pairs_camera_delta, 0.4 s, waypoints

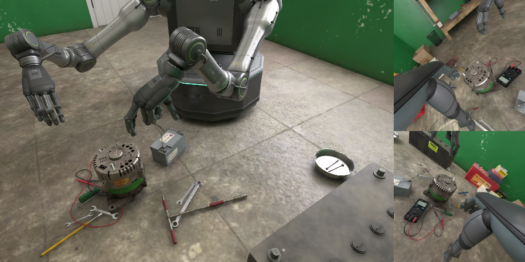R -508 -75 878, 4 79 62, 51 52 -69, 114, tips 18 -13 147, 25 124 148, 5 125 149, -15 125 145, -33 123 122. L -127 -25 727, 3 78 62, 89 -30 34, 114, tips 18 13 147, 28 -124 148, 8 -125 149, -12 -48 78, -25 -46 71. Camera 761, -3 -79 -62

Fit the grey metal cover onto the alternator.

R: position x=+0 y=+0 z=+0 | L: position x=+59 y=-6 z=+4 rotation rx=-0.2 ry=-4.9 rz=-3.8 thumb thumb_x=+0 thumb_y=+0 thumb_z=+0 index index_x=+0 index_y=+0 index_z=+0 middle middle_x=+0 middle_y=+0 middle_z=+0 ring ring_x=+0 ring_y=+0 ring_z=+0 little little_x=+0 little_y=+0 little_z=+0
